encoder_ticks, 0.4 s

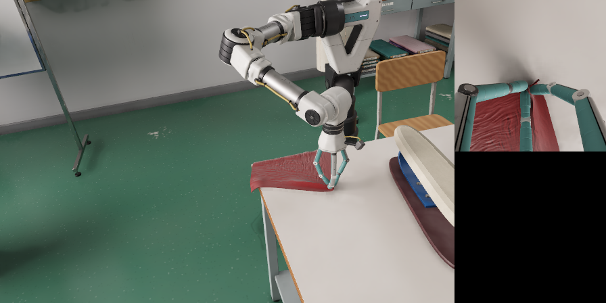R joints 106 53 -119 90 -83 69 -73, 557 -280 23, -1 0 -100, 30 -96 0, 6, tips 0 -11 199, 1 6 200, -11 -3 200. Torso joints 282. Base. Camera 1451 -664 787, -84 7 -53, 16 98 -13
3252,2651,689,3075,1098,2838,1220,6,0,-11,199,1,6,200,-11,-3,200,282,0,0,2048

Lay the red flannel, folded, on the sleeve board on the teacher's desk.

3216,2564,717,2943,1134,2844,1174,0,0,-5,197,-8,-4,194,6,-3,195,282,0,0,2048
